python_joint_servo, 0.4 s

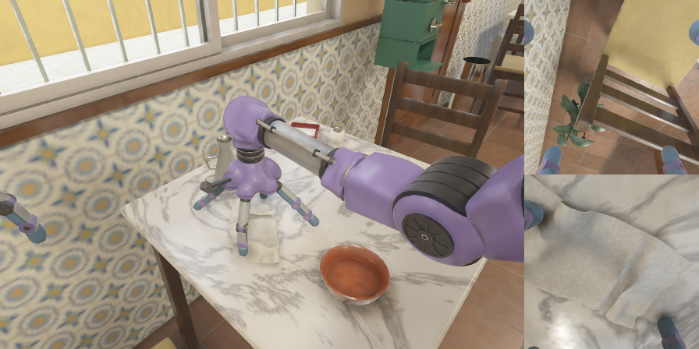R joints 41 14 48 46 -110 88, 694 -417 767, 0 0 -100, 48 -88 -1, 182, tips 0 -101 179, 146 0 157, 0 101 179, -146 0 158. L joints 76 -15 19 30 -114 114, 798 75 998, 6 5 -100, -47 -88 -7, 195, tips 0 110 179, 110 0 179, 0 -110 179, -110 0 179. Camera 269 5 1326, 56 -60 -58, -74 -67 -3
right.servo_j([0.718, 0.243, 0.840, 0.806, -1.919, 1.528])
right.gripper.move(0.182)
right.move_thumb(0.000, -0.101, 0.179)
right.move_index(0.146, 0.000, 0.157)
right.move_middle(0.000, 0.101, 0.179)
right.move_ring(-0.146, 0.000, 0.158)
left.servo_j([1.321, -0.262, 0.334, 0.526, -1.985, 1.981])
left.gripper.move(0.195)
left.move_thumb(0.000, 0.110, 0.179)
left.move_index(0.110, 0.000, 0.179)
left.move_middle(0.000, -0.110, 0.179)
left.move_ring(-0.110, 0.000, 0.179)

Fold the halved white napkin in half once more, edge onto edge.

right.servo_j([0.620, 0.267, 1.086, 0.950, -2.129, 1.553])
right.gripper.move(0.157)
right.move_thumb(0.000, -0.089, 0.179)
right.move_middle(0.000, 0.089, 0.179)
right.move_ring(-0.146, 0.000, 0.157)
left.servo_j([1.320, -0.263, 0.336, 0.526, -1.986, 1.982])
